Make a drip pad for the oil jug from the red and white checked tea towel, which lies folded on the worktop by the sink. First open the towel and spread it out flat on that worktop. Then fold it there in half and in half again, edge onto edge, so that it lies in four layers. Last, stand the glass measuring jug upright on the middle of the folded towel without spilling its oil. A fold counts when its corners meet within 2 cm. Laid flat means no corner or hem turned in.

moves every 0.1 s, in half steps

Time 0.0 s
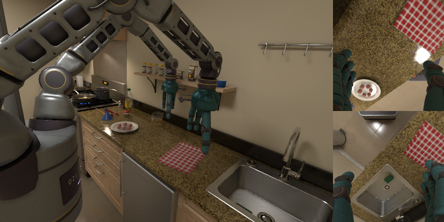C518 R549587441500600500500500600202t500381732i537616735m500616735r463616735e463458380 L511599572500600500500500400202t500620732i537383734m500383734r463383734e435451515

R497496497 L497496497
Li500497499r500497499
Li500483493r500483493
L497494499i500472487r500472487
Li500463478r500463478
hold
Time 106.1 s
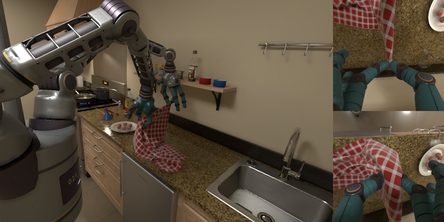C518 R468616534491594532433471568000t500484733i537624732m500512736r463634729e459473414 L511583577505598519429490570000t500518731i537375732m500492734r463376732e398469551

R454552538509498507500 L454550538503500503500e485524518
R457552539509498507500 L452550539503500503500e485524518
R457554539509500507500 L453552541503500503500e486526520
R456554537510500509500 L453554541503500503500e486528520
R454552538510500509500 L455550540505500502500e488528519
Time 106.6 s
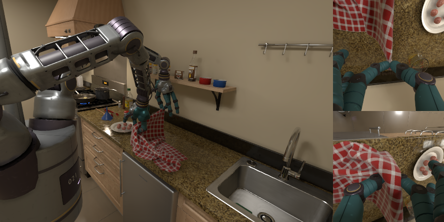C518 R457631544484592537435462566000t500484733i537624732m500512736r463634729e462486422 L500598588502598521430487570000t500518731i537375732m500492734r463376732e393473555

R456552537509500507500 L454550538
R460548536509500507500r500508495 L457546535504500500500
R463544533507500506500 L459542532503500503500
R471536526507500506500 L469534526
R475526520506500504500 L475526520
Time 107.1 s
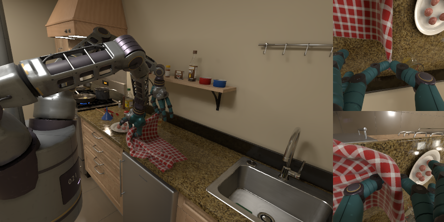C518 R447643554478589541437455563000t500484733i537624732m500512737r463638727e463499429 L490610598500597524430483570000t500518731i537375732m500492734r463376732e390477558

R486514509505500502500 L483512511
hold
Rm500478490 L497494497
hold
L499496498503500501500
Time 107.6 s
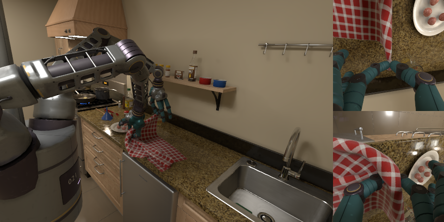C518 R445645555477588542438453562000t500484733i537624732m500512737r463638727e464502429 L488612599500597524430483569000t500518731i537375732m500492734r463376732e389478558

R497498499
hold
hold
L497494497
hold
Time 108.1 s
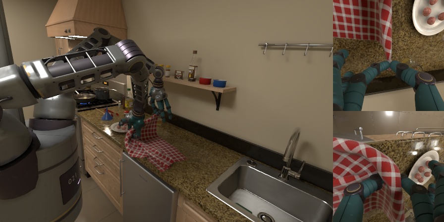C518 R445645556477587542438453562000t500484733i537624732m500512737r463638727e464502429 L488612599500597525430482569000t500518731i537375732m500492734r463376732e390478558

L499496496
hold
hold
hold
hold
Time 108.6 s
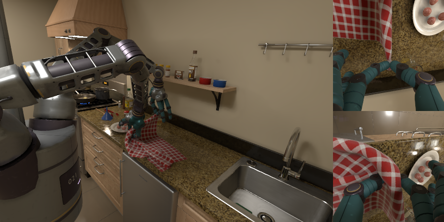C518 R445645556477588542438453562000t500484733i537624732m500512737r463638727e464502429 L488613599500597525430482569000t500518731i537375732m500492734r463376732e390478558

hold
hold
hold
hold
hold
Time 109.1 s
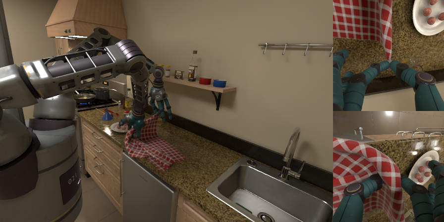C518 R445645556477588542438453562000t500484733i537624732m500512737r463638727e464502429 L488613599500597525430482569000t500518731i537375732m500492734r463376732e390478558

hold
hold
hold
Rt500512495i500501499m500480491r500506496
Rt500503497i500514493m500491494r500507495
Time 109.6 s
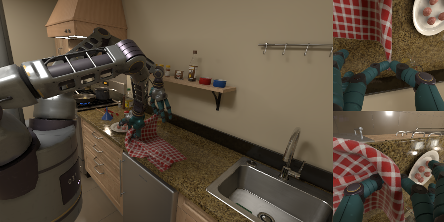C518 R445645556477588542438453562000t500484733i537624732m500512737r463639726e464502429 L488613599500597525430482569000t500518731i537375732m500492734r463376732e390478558

Rt500490498i500522488m500509497r500518487
Rt500483499i500529483m500518498r500525480
Rt500482500i500524484m500521500
Rt500488501i500517486m500514501r500512489
Rt500495500i500509492m500505500
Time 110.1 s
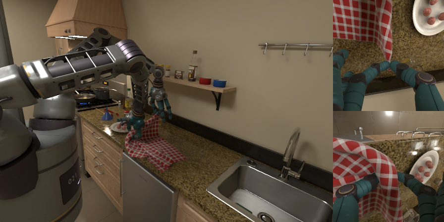C518 R445645556477587542438453562035t500467732i537658712m500531734r463659711e464502429 L488613599500597525430482569000t500518731i537375732m500492734r463376732e390478558

Rt500499500i500506494r500506494
Rr500506494
Rr500507494
hold
hold
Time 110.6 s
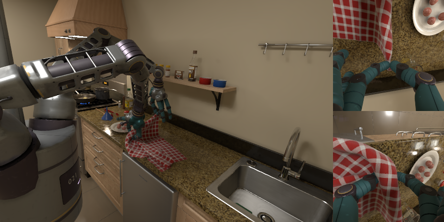C518 R445645556477587542438453562036t500466732i537664706m500531734r463662709e464502429 L488613599500597525430482569000t500518731i537375732m500492734r463376732e390478558

hold
hold
hold
hold
hold
